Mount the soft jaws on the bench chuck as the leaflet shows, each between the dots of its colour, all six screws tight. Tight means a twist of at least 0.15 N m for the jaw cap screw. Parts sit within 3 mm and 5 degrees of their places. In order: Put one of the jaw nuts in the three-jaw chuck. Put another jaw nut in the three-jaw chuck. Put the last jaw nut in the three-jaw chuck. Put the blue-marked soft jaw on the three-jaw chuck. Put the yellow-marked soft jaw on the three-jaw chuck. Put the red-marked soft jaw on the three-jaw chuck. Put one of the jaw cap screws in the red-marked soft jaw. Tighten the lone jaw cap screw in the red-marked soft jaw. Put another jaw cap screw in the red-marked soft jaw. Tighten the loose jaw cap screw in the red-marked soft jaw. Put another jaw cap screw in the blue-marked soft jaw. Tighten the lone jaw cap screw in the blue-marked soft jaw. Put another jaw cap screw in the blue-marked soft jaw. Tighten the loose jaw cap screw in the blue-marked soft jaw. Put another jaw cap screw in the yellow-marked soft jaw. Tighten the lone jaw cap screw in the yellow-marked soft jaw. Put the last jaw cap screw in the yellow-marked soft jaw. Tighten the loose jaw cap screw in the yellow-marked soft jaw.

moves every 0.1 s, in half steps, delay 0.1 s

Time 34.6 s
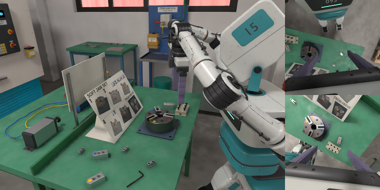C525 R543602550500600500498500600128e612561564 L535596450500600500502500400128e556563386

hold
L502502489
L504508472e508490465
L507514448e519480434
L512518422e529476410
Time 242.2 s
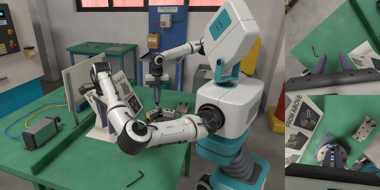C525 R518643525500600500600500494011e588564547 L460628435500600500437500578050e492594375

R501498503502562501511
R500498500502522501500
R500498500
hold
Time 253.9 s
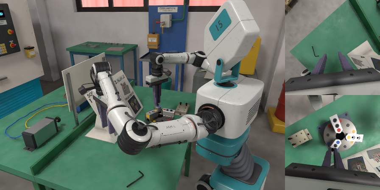C525 R518643525500600500413500451010e584586560 L460628435500600500437500578050e492594375

R500500500500608500500e505482496
R500500500500608500500
R500498500500606500500e504480493
R500498500500606500500
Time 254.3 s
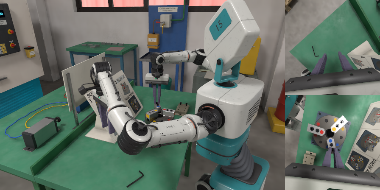C525 R518643525500600500405500530010e585583559 L460628435500600500437500578050e492593375

R500498500500608500500e504480493
R500498500500608500500
R500498500500608500500e504478490
R500498500500606500500
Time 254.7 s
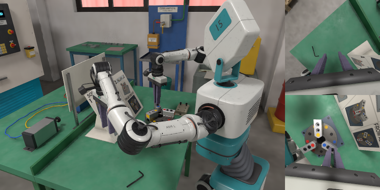C525 R518643525500600500456500590010e586579558 L460628435500600500437500578050e492593375

R500498500500606500500e505478489
R500498500500608500500
R500498500500608500500e504476486
R500498500500608500500
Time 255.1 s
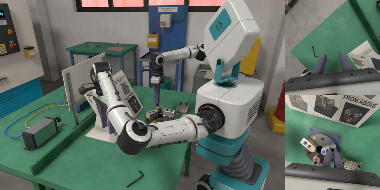C525 R518643525500600500535500594010e587575555 L460628435500600500437500578050e492594375

R500498500500608500500e505476484
R500498500500606500500
R500498500500600500500e504476483
R500498500500562500500
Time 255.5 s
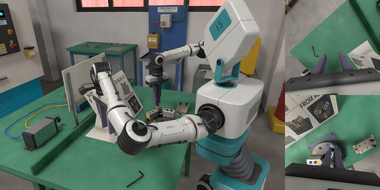C525 R518643525500600500595500531010e588568551 L460628435500600500437500578050e492593375

R500498500500522500500
hold
hold
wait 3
R500496500
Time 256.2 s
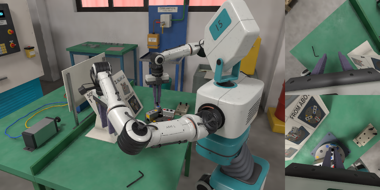C525 R518643525500600500598500522010e588568551 L460628435500600500437500578050e492593375

hold
hold
R500496500500500500514
R500496500500500500512
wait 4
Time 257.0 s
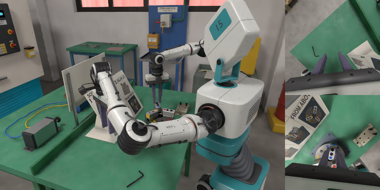C525 R518642525500600500598500522022e588567551 L460628435500600500437500578050e492593375

R502502501500474500500
R503502499500430500500
R504500498500400500500e496520514
R504500498500390500500
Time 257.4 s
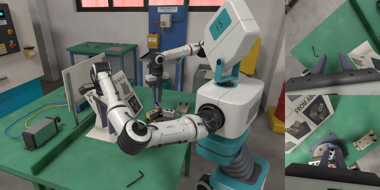C525 R518642525500600500584500554022e588570553 L460628435500600500437500578050e492594375

R504500498500388500500e498522515
R503502502500388500500
R505502503500388500500e499520513
R504500505500388500500
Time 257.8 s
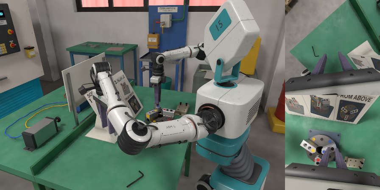C525 R519642525500600500526500597022e587574556 L460628435500600500437500578050e492594375

R501498506500388500500
R500500507500388500500e498520511
R497502508500388500500
R496500507500388500500
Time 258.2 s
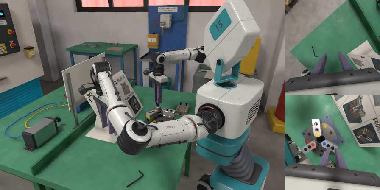C525 R519642526500600500445500583022e587579559 L460628435500600500437500578050e492594375

R492500505502388501500e493518503
R492502502502388501500e493512500
R494502498500388500500
R493504500500388500500
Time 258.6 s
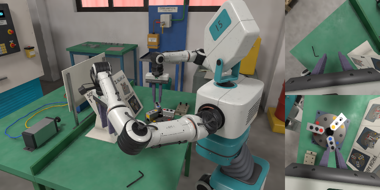C525 R518642527500600500401500514022e585583560 L460628435500600500437500578050e492594375

R491504499500388500500e492512497
R493502496500388500500
R494500494500396500500
R496500495500410500500
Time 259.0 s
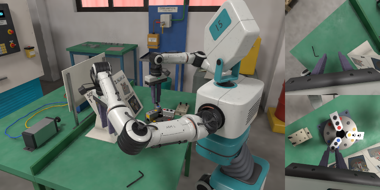C525 R516643526500600500431500428022e582588559 L460628435500600500437500578050e492594375

R498500496499436502478
R498500499499472502500
R500500500500494500500
hold
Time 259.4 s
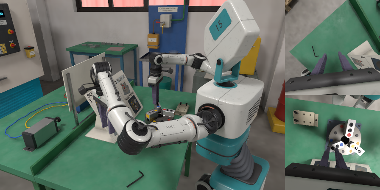C525 R516643526500600500462500407022e582590559 L460628435500600500437500578050e492594375

hold
R500500500
R502500501500524500500e504490500
R502500504500568500500
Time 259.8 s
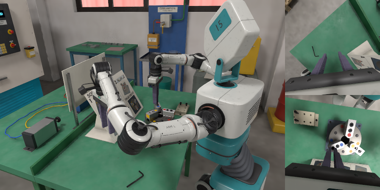C525 R516643526500600500463500407011e582590559 L460628435500600500437500578050e492594375

R504500505500600500500
R507500504500608500500e511484502
R507500504500608500500e511482502
R508500503500608500500e509482501
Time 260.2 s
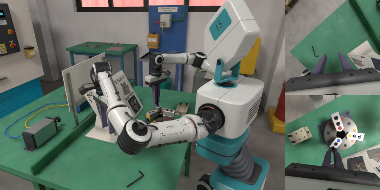C525 R517643527500600500414500449010e583587560 L460628435500600500437500578050e492594375

R507500500500608500500e507484500
R508500498501610498500
R507500497500610500500e507482497
R507500497500608500500
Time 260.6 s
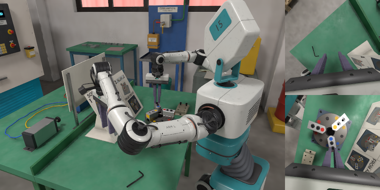C525 R518643527500600500404500528010e585584560 L460628435500600500437500578050e492594375

R505500496500584500515e506482494
R501500498500540500512
R500500500500510500500
hold
